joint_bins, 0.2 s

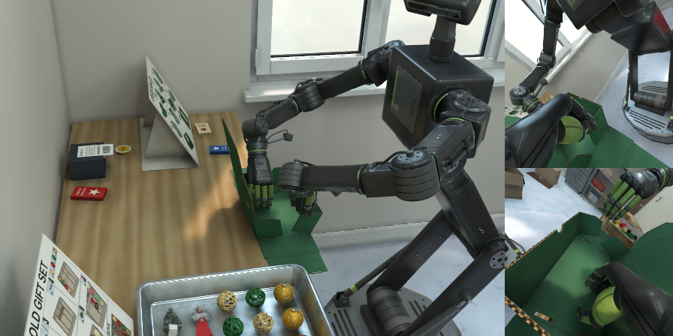R joints 50 31 -62 83 85 -65 -53, 473 -74 818, 0 0 -100, 1 100 0, 42, tips 15 19 125, 21 76 126, 4 75 125, -13 76 122, -28 78 110. L joints 90 46 -110 93 -42 64 87, 401 140 911, -7 -12 -99, 48 86 -14, 0, tips 14 -60 118, 22 -46 124, 4 -49 124, -13 -51 121, -28 -53 110. Torso joints 440. Base. Camera 806 1357 1791, -17 -85 -51, -98 19 2

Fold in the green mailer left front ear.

128 128 128 128 128 128 128 111 128 128 128 128 127 128 128 128 128 128 128 128 128 128 128 129 124 128 127 127 129 128 0 129 127 127 128 129 127 128 128 128 128 128 128 128 128 128 128 128 128 128
